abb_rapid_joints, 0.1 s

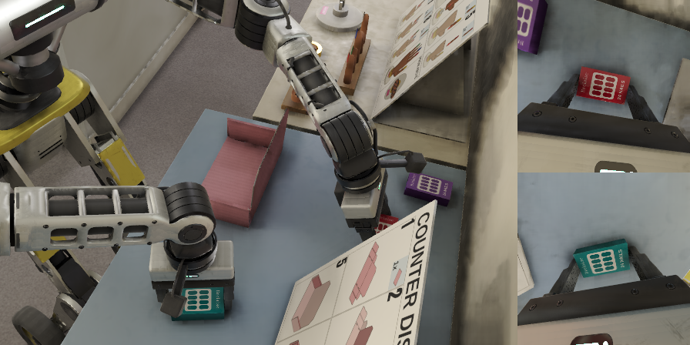R joints 94 27 -108 80 -84 75 -76, 511 -130 15, 0 0 -100, -78 -63 0, 81. L joints 81 12 -86 45 62 -71 56, 672 149 20, 38 13 -91, 32 -95 0, 79. Torso joints 331. Base. Camera 818 -431 753, -38 57 -73, 81 58 3
T_ROB_R: MoveAbsJ [93.9,26.6,-108.0,80.4,-83.9,74.5,-76.3], vmax, fine, tool0;
T_ROB_R: g_MoveTo 81.3;
T_ROB_L: MoveAbsJ [80.6,11.6,-85.9,44.8,62.2,-70.9,56.1], vmax, fine, tool0;
T_ROB_L: g_MoveTo 78.9;
Set_torso [331.4];
Set_base [0.0,0.0,0.0];

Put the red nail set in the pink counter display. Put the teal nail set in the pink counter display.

T_ROB_R: g_MoveTo 79.3;
T_ROB_L: g_MoveTo 76.9;
Set_base [-0.1,0.0,0.0];
